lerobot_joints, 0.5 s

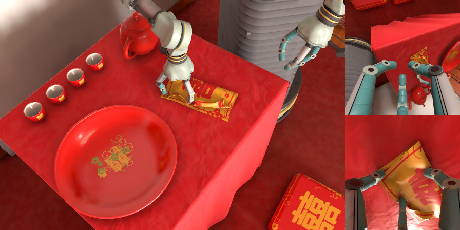R joints 99 68 -109 104 -118 93 101, 452 -411 16, 2 -1 -100, 5 100 0, 93, tips 0 -52 147, 51 29 146, -45 26 147. L joints 94 14 -84 94 -110 85 28, 500 -89 143, 7 -42 -90, 88 -40 25, 30, tips 0 23 147, 20 -12 146, -20 -12 147. Torso joints 190. Camera 1092 -439 831, -55 -1 -83, 10 99 -7
{"right_j1.pos": 98.7, "right_j2.pos": 67.7, "right_j3.pos": -109.1, "right_j4.pos": 104.2, "right_j5.pos": -118.4, "right_j6.pos": 92.7, "right_j7.pos": 101.4, "right_grip.pos": 65, "right_thumb_x.pos": 0.0, "right_thumb_y.pos": -52.4, "right_thumb_z.pos": 146.8, "right_index_x.pos": 51.4, "right_index_y.pos": 29.5, "right_index_z.pos": 146.1, "right_middle_x.pos": -44.6, "right_middle_y.pos": 26.3, "right_middle_z.pos": 146.8, "left_j1.pos": 93.8, "left_j2.pos": 14.4, "left_j3.pos": -83.6, "left_j4.pos": 93.5, "left_j5.pos": -110.0, "left_j6.pos": 84.9, "left_j7.pos": 28.0, "left_grip.pos": 21, "left_thumb_x.pos": 0.0, "left_thumb_y.pos": 22.7, "left_thumb_z.pos": 146.5, "left_index_x.pos": 20.0, "left_index_y.pos": -11.9, "left_index_z.pos": 146.4, "left_middle_x.pos": -19.9, "left_middle_y.pos": -11.6, "left_middle_z.pos": 146.6, "t1.pos": 189.7}

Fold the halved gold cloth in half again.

{"right_j1.pos": 98.5, "right_j2.pos": 67.2, "right_j3.pos": -109.0, "right_j4.pos": 102.6, "right_j5.pos": -118.2, "right_j6.pos": 92.4, "right_j7.pos": 100.3, "right_grip.pos": 78, "right_thumb_x.pos": 0.0, "right_thumb_y.pos": -61.3, "right_thumb_z.pos": 146.8, "right_index_x.pos": 58.6, "right_index_y.pos": 33.8, "right_index_z.pos": 146.2, "right_middle_x.pos": -55.0, "right_middle_y.pos": 31.6, "right_middle_z.pos": 146.8, "left_j1.pos": 93.8, "left_j2.pos": 14.3, "left_j3.pos": -83.6, "left_j4.pos": 93.5, "left_j5.pos": -110.0, "left_j6.pos": 84.9, "left_j7.pos": 28.0, "left_grip.pos": 21, "left_thumb_x.pos": 0.0, "left_thumb_y.pos": 22.9, "left_thumb_z.pos": 146.4, "left_index_x.pos": 19.8, "left_index_y.pos": -11.8, "left_index_z.pos": 146.4, "left_middle_x.pos": -19.8, "left_middle_y.pos": -11.6, "left_middle_z.pos": 146.6, "t1.pos": 189.7}
